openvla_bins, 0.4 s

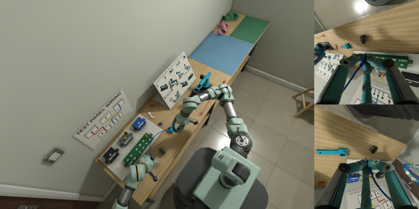R 136 171 1121, -23 73 64, -70 32 -63, 8, tips 0 -9 146, 8 7 147, -16 6 152. L -37 349 1034, 27 5 96, -28 96 3, 8, tips 0 8 146, 13 -7 150, -12 -6 150. Base. Camera 2069, -10 -52 -85

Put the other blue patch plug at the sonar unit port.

128 128 128 128 128 128 0 128 128 128 128 128 128 128 128 128 128 128 128 128 128 128 1 128 128 128 128 128 128 128 128 128 130 168 128
